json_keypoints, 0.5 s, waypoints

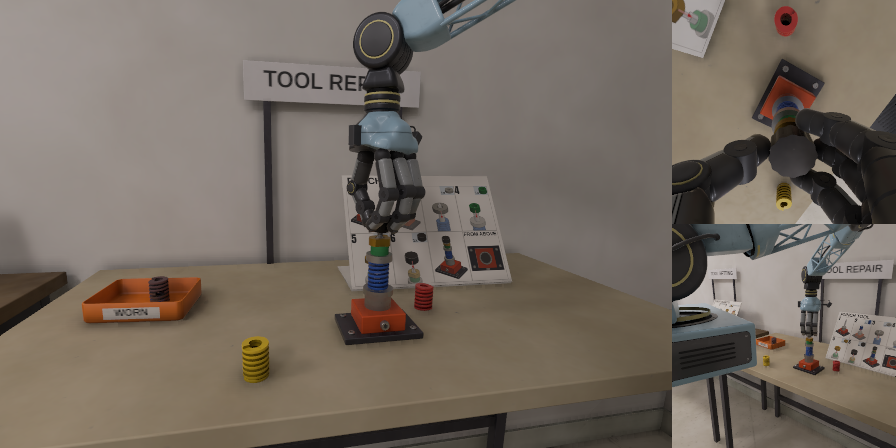R 698 365 1028, -1 0 -100, -73 -68 1, 38, tips 0 -24 175, 30 19 176, 0 37 179, -30 17 176. Camera 89 371 1124, 98 11 -18, 11 -99 1
{"arm": {"points": [698.7, 365.0, 1148.0, 719.0, 384.4, 1027.8, 676.6, 345.1, 1028.1], "thumb": [0.0, -24.3, 175.0], "index": [30.3, 19.1, 176.0], "middle": [0.0, 36.8, 178.9], "ring": [-30.3, 17.5, 176.2]}}

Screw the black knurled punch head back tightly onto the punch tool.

{"arm": {"points": [694.9, 363.2, 1148.6, 710.3, 378.0, 1028.6, 678.8, 348.8, 1028.6], "thumb": [0.0, -14.5, 172.7], "index": [30.3, 18.1, 176.0], "middle": [0.0, 15.4, 173.1], "ring": [-30.3, 18.0, 176.2]}}
